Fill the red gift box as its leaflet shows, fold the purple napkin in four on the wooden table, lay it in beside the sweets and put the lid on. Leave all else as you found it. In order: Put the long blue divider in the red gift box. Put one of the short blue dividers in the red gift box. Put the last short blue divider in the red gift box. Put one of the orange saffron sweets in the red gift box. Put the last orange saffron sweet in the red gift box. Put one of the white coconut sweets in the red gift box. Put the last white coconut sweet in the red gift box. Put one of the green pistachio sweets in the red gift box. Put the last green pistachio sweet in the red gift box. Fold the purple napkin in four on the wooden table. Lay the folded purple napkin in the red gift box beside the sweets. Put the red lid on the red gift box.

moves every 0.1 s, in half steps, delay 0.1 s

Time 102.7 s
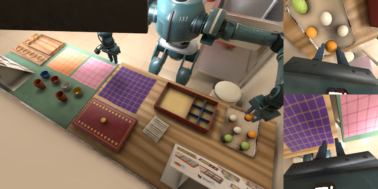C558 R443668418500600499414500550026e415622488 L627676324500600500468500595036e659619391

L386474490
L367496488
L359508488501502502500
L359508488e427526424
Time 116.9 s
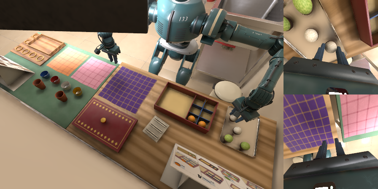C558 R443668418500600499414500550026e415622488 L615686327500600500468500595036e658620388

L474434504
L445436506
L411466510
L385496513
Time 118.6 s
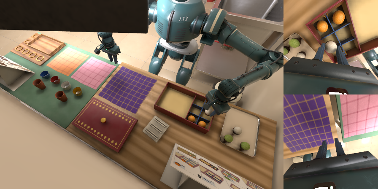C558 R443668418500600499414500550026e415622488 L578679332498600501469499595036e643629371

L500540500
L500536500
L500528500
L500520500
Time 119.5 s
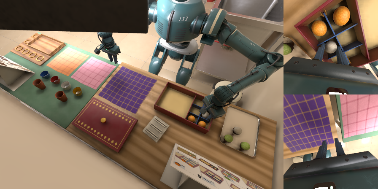C558 R443668418500600499414500550026e415622488 L578689332498600500469499595036e643631371

L500502500500500500504
L500498500500500500500
L500486500
L500466500
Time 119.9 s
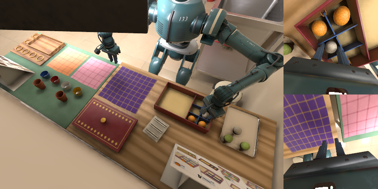C558 R443668418500600499414500550026e415622488 L578689332499600500469499595040e643630371

L500444500
L507432496500500500509
L539442478
L575460459
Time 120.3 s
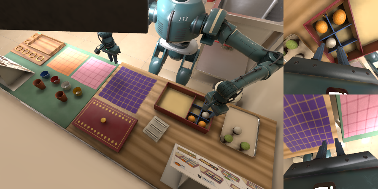C558 R443668418500600499414500550026e415622488 L580677331499600500469500595048e644628372

L605488446502498499500
L617508438
L617518436499498498500
L606516443
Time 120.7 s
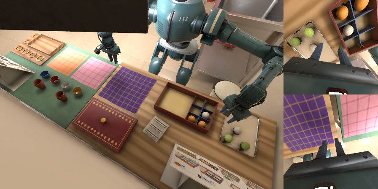C558 R443668418500600499414500550026e415622488 L602676319499600501468499595049e650625377

L579512458
L552508472
L525504484
hold
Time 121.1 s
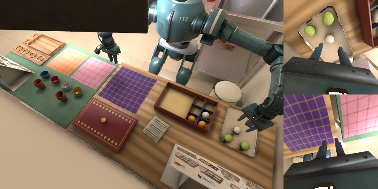C558 R443668418500600499414500550026e415622488 L617678311499600500468499595049e651625378

L500500500499500498500
hold
hold
L491518497
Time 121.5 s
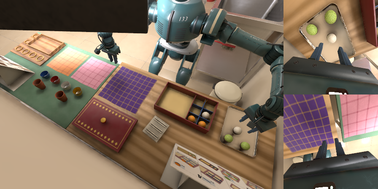C558 R443668418500600499414500550026e415622488 L618678311500600500468500595049e651625378

L484536494
L486544496
L493542498
L496538499
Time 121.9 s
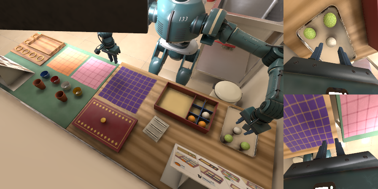C558 R443668418500600499414500550026e415622488 L615685310500600500468500595049e649627376

L498534499
L500520500
hold
hold
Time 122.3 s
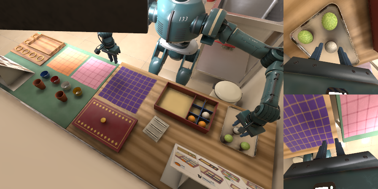C558 R443668418500600499414500550026e415622488 L615691310500600500468500595049e649628376

L500498500500500500484
hold
hold
hold
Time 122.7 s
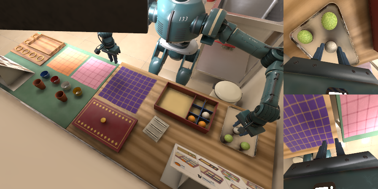C558 R443668418500600499414500550026e415622488 L615690310500600500468500595037e649628376

hold
L500500500500500500496
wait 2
L500484500
L500466500
L500444500
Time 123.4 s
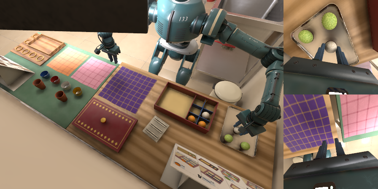C558 R443668418500600499414500550026e415622488 L615687310500600500468500595036e649627376

L495432504
L468432520e504480499
L436446538e497486497
L406472557
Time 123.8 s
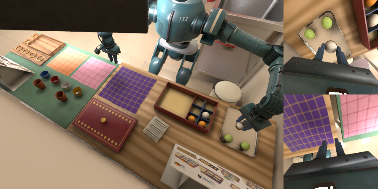C558 R443668418500600499414500550026e415621488 L608673314500600500468500595036e649624376

L389498569501502502500
L380506573
L380508573
L387508569
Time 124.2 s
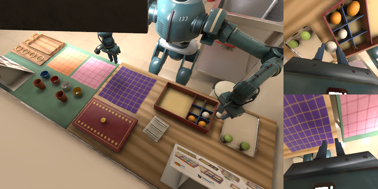C558 R443668418500600499414500550026e415621488 L583674329500600499469500595036e645627372

L397508562
L423506548
L449504532
L475502516501500502500
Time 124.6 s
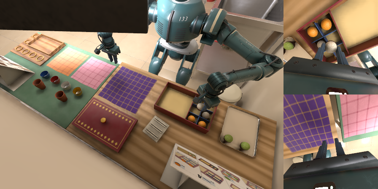C558 R443668418500600499414500550026e415621488 L567675339499600500469500595036e636630365

hold
hold
hold
hold
L502514499e502496501
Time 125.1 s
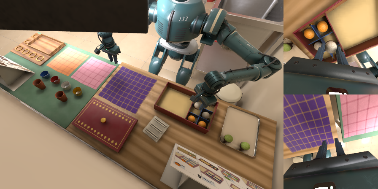C558 R443668418500600499414500550026e415621488 L565675340499600500469499595036e636631365

L501530498500502500500
L501540498
L500542500
L500538500
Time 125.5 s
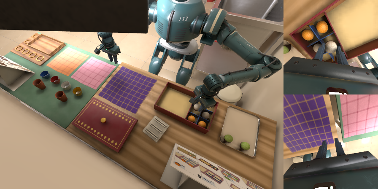C558 R443668418500600499414500550026e415622488 L566682340499600500469499595036e636632366

L498532501
L500526500
L500522500
L500512500
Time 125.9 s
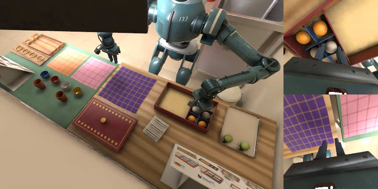C558 R443668418500600499414500550026e415622488 L566688340499600500469499595036e636633366

hold
hold
L500500500500500500514
L500500500500500500504
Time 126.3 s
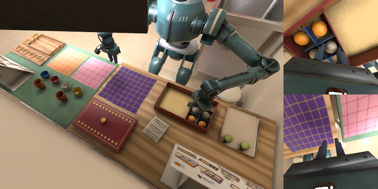C558 R443668418500600499414500550026e415622488 L566689340499600500469499595039e636634366

hold
hold
L500498500
L500484500
L500468500
